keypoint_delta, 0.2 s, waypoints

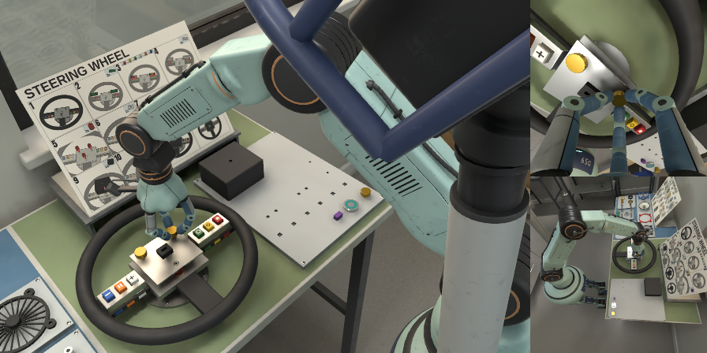R -226 735 652, 0 100 0, 51 0 86, 19, tips 0 -17 146, 16 9 147, -14 9 147. Base. Camera 823, -3 68 74, 100 5 0

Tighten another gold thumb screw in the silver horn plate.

R498500500497500525504500474t500509496i490492495m509492494 B500500500
